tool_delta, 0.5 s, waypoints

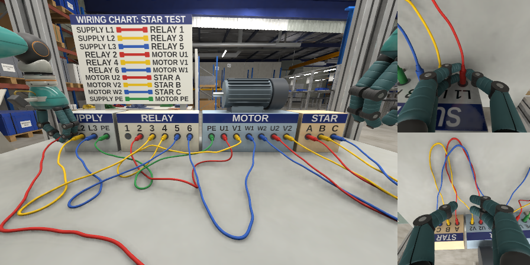R 311 35 242, 0 97 23, -100 0 1, 22, tips 0 -20 146, 12 19 147, -12 19 147. L -420 123 418, 1 100 9, -100 0 4, 5, tips 0 11 144, 12 -11 146, -12 -13 146. Base. Head 0 15. Camera 184, 0 25 97, 100 0 0

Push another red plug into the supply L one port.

R499500501500500500501t500499500i500500500m500500500 L492500501500499500495t500478487i500519491m500519491
